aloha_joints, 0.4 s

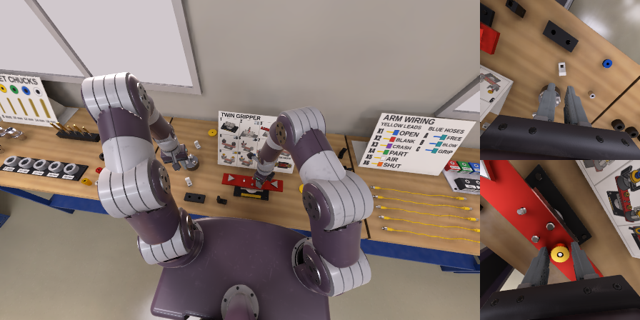R joints -24 39 31 95 0 15 143, 393 -39 88, 0 0 -100, 88 -48 0, 40. L joints 24 21 28 107 0 23 -4, 371 329 182, 0 0 -100, -36 93 0, 19. Torso joints 845. Base. Head 8 57. Camera 12 12 857, 53 8 -84, 14 -99 0
[0.426, 0.372, 0.496, 1.872, 0.006, 0.399, -0.062, 0.21, -0.423, 0.674, 0.545, 1.663, -0.005, 0.259, 2.498, 0.42, 0.845, 0.000, 0.000, 0.000, 0.145, 0.998]

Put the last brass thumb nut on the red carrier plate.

[0.425, 0.372, 0.497, 1.872, 0.006, 0.399, -0.062, 0.21, -0.410, 0.602, 0.525, 1.703, -0.006, 0.311, 2.437, 0.42, 0.845, 0.000, 0.000, 0.000, 0.145, 0.998]
